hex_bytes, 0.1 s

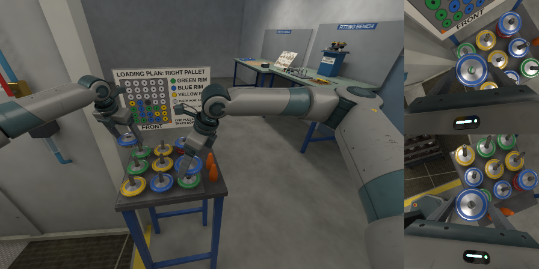R -48 395 435, -32 94 13, 35 -1 94, 96. L -313 396 600, 8 94 33, 97 0 -23, 96. Base. Camera 561, 0 53 85, 100 0 0

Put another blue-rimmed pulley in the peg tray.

7EF7E87F780080080053180A7F97FB800800800547800800800
